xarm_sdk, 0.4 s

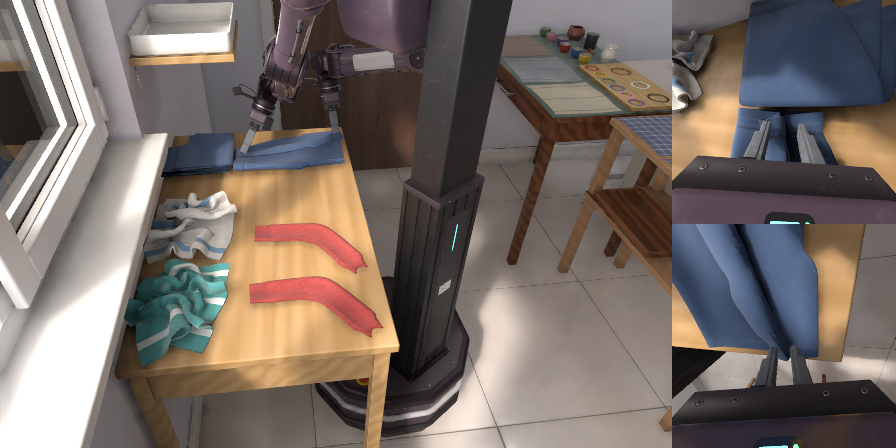R 407 -110 796, -30 4 -95, 80 -53 -27, 17. L 498 170 791, -2 58 -82, 77 -51 -38, 36. Base. Camera -679 817 1577, 59 -50 -64, -65 -76 0
right.set_servo_cartesian([407.3, -109.8, 796.1, -164.1, 7.1, 58.5])
right.set_gripper_position(133)
left.set_servo_cartesian([498.2, 169.8, 791.4, -154.8, -25.7, 44.6])
left.set_gripper_position(279)
base.move(0.0, 0.0, 0.0)

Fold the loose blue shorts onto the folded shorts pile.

right.set_servo_cartesian([417.9, -117.7, 796.5, -169.8, 7.0, 57.4])
right.set_gripper_position(381)
left.set_servo_cartesian([508.6, 162.7, 793.9, -156.7, -25.8, 45.5])
left.set_gripper_position(387)
